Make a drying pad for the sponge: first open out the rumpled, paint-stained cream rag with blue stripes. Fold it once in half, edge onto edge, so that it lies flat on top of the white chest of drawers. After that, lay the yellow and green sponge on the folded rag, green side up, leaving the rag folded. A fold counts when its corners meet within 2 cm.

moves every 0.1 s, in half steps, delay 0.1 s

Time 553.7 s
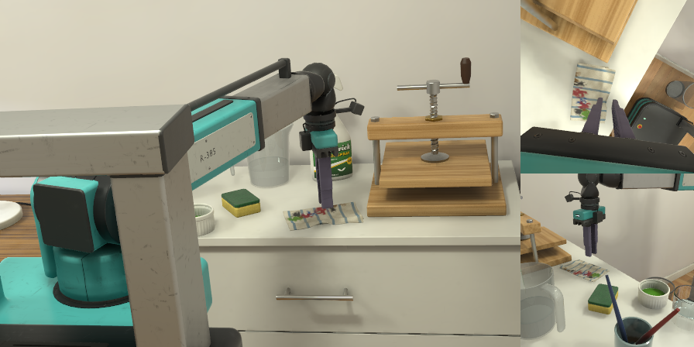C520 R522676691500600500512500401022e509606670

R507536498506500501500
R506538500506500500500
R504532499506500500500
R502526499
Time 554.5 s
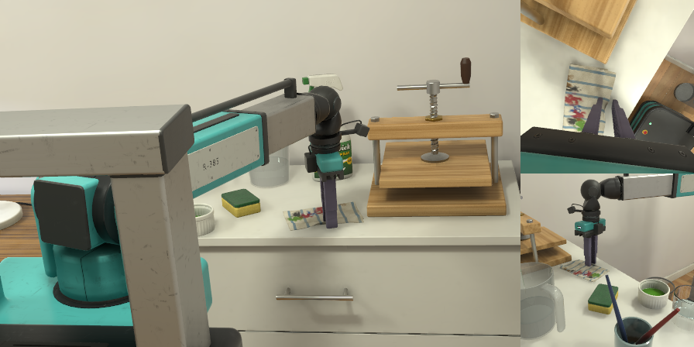C520 R524688691500600506512506401022e511617666

hold
hold
R500504500500500500478
hold
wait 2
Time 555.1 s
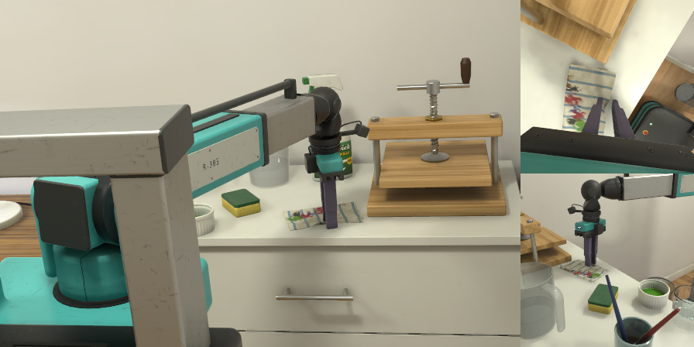C520 R524688691500600506512506401014e511617666

hold
R500504500
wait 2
R499488504504500501500
R500470508512500503500
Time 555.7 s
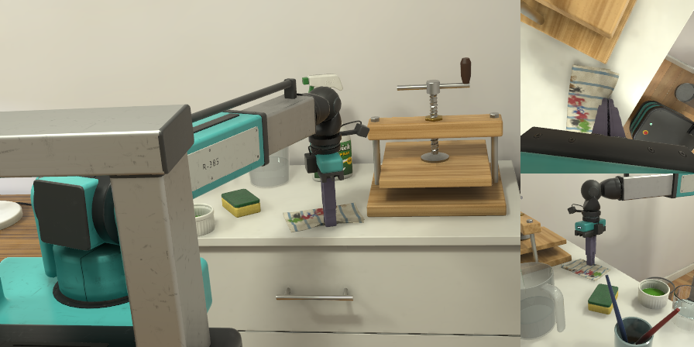C520 R524688691500600506512506401002e511617666

R499456514516500502500
R498450518516500502500
R496452524516500502500
R496454532516500502500
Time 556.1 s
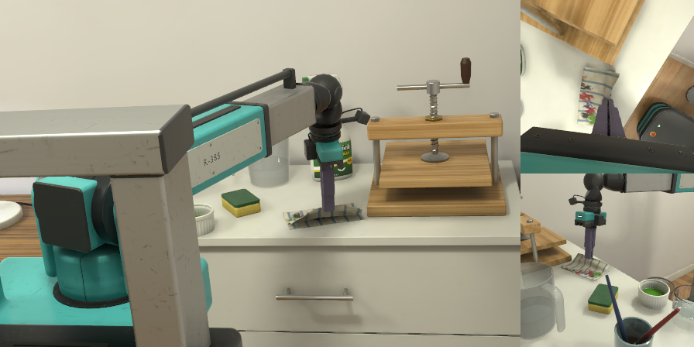C520 R523678694498598517512517402002e511610662

R497458536516500502500
R496464540514500501500
R495476544510500501500
R495488546508500500500
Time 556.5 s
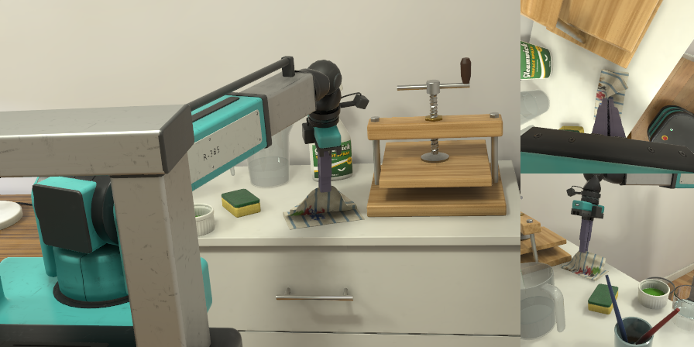C520 R523670702497596527512527405002e511604662

R495498544506500501500
R495500538504500501500
R496500524504500501500
hold
